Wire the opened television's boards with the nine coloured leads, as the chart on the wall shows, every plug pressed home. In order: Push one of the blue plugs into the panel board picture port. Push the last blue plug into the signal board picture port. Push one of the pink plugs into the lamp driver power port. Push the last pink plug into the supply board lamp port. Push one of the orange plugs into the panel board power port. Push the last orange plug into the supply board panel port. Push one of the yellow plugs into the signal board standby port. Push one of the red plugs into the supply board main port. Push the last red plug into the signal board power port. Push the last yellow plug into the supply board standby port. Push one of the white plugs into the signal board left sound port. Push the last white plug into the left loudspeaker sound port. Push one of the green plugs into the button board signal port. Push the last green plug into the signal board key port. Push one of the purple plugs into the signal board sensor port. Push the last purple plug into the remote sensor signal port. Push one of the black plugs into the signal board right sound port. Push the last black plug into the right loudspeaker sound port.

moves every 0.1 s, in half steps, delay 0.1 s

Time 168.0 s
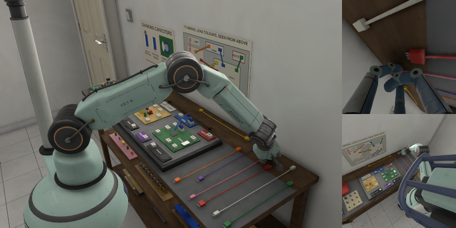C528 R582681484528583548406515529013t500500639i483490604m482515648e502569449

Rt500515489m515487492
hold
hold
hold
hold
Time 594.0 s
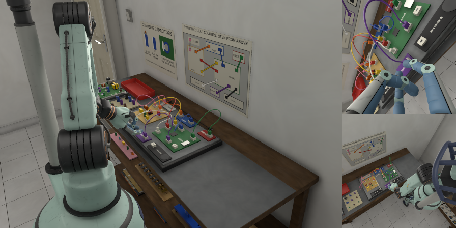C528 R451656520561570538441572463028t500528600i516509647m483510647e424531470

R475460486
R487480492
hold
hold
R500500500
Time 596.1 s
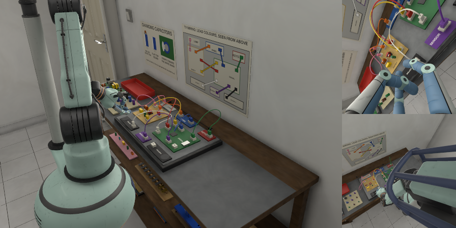C528 R435648553561570537441572464028t500528602i516509647m483510647e412525497

B505518500
B504513500
B502507500
hold
hold
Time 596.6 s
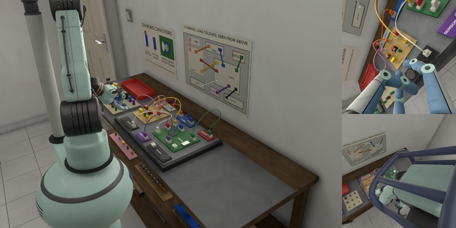C528 R433648562561570537441572463029t500528602i516509647m483510647e409525506

hold
hold
hold
R516488515507508502500
R533476528515518504500
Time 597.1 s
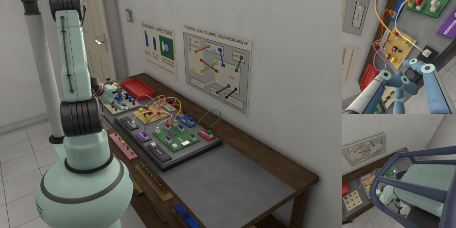C528 R433648562561570537441572464029t500528602i516509647m483510647e409525506

R544470533523530508500
R547468530531540512500
R549466526537548513500
R550468521539550513500
R551470515537550513500
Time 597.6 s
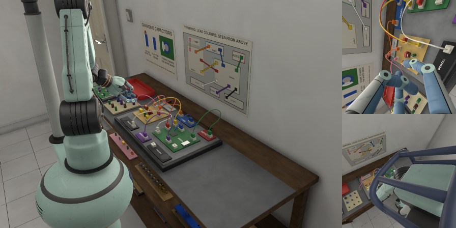C528 R443641569565567534430571496028t500528602i516509647m483510647e415524505

R550472511537550513500
R549474506538550512500
R550476503538552512500
R547480500537552510500
R547482500538552507500
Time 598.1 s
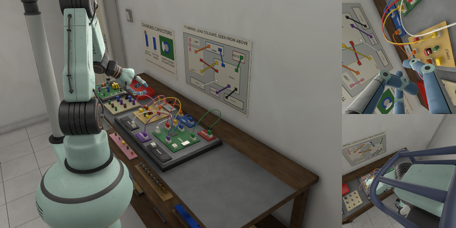C528 R458633572572565524436550558029t500528602i516509647m483510647e420523504

R546486499538550507500
R546488496538550507500
R550488493538552507500
R550490493536552506500
R549494492535552504500
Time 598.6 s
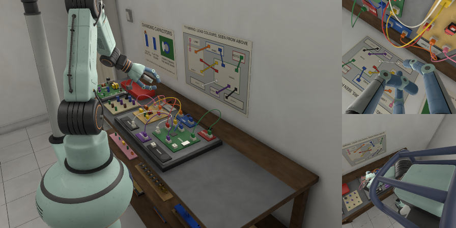C528 R470629571575565512468521592029t500528602i516509647m483510647e425524505

R547496490535552504500
R549496489537554503500
R549498486537554500500
R547502486534552500500
R547504486533552498500
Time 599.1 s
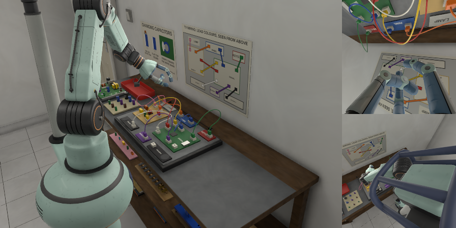C528 R484627568575567496518486597028t500528602i516509647m483510647e431526508

R547504486535554497500
R548506485535556497500
R548510485534556495500
R547512483531554495500
R546516481531554492500
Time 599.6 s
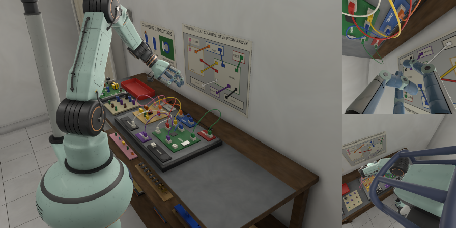C528 R498629563569569479565454561028t500528602i516509647m483510647e438530511

R546518481531554492500
R546520481529556492500
R547522480527556490500
R549526479529556489500
R549530479528556487500
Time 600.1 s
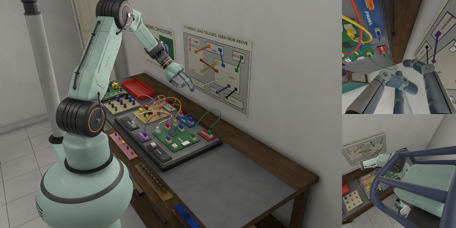C528 R510634557560572466579440511029t500528602i516509647m483510647e447537515

R547536480525558487500
R545544480523558488500
R546554479522558486500
R546564479519556486500
R538574485511542492500
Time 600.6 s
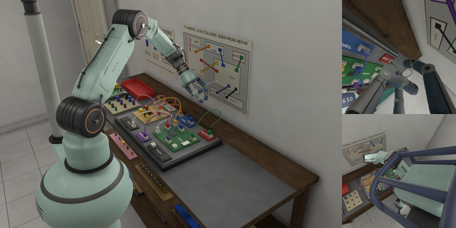C528 R524646551544576453558435450029t500528602i516509647m483510647e459548519

R527580490505528496500
R516572495500514500500
R506554498497504502500
R502528499
hold
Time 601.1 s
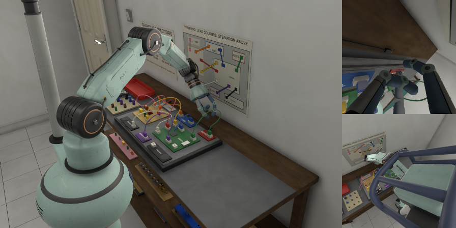C528 R530665548534577446541436435028t500528602i516509647m483510647e468565524

hold
hold
hold
R504526505
R504552509500502500500
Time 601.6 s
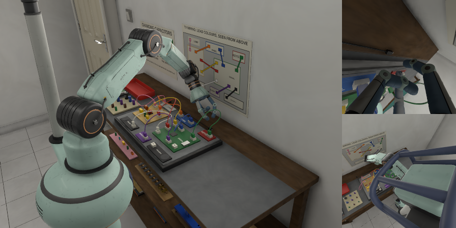C528 R530666548535577446542436436029t500528602i516509647m483510647e469566525

R503560508
R502552503500502500500
R500542500
R500528500
R500514500502500499500
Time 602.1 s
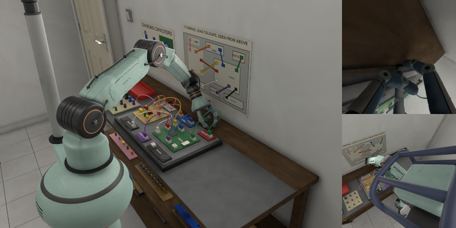C528 R531680549533577445541436435029t500528602i516509647m483510647e471577528

Rm500499500
hold
R499504498500500500500m500497499
Ri502498501m500496499
Ri502497501m499494499
Ri502496501
Rm498493499
hold
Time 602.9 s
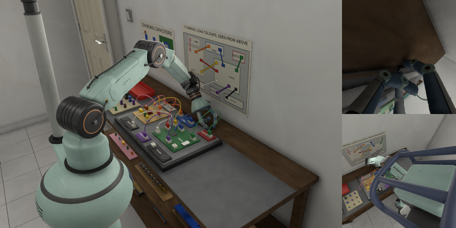C528 R531681549534576445540435435028t500528602i516510647m484509646e471578528

hold
Ri490494497m509495498
hold
hold
Ri495495498m506495498
Ri497496498m504495498
